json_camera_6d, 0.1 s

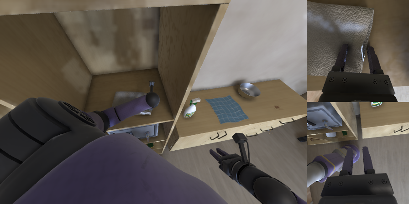R 250 200 407, -11 -5 99, 98 -14 10, 20. L -21 10 609, -9 11 99, 98 17 7, 42. Head 35 55. Camera 1749, 0 -57 -82
{"right": {"position": [0.250, 0.200, 0.407], "rotation": [-0.139, -0.988, -0.062, 0.984, -0.145, 0.102], "gripper": 0.020}, "left": {"position": [-0.021, 0.010, 0.609], "rotation": [0.162, -0.979, 0.126, 0.983, 0.171, 0.070], "gripper": 0.042}, "head": [0.609, 0.960]}

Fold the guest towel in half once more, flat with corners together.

{"right": {"position": [0.250, 0.200, 0.406], "rotation": [-0.139, -0.988, -0.062, 0.984, -0.145, 0.102], "gripper": 0.020}, "left": {"position": [-0.019, 0.012, 0.611], "rotation": [0.162, -0.979, 0.126, 0.983, 0.172, 0.070], "gripper": 0.037}, "head": [0.610, 0.960]}
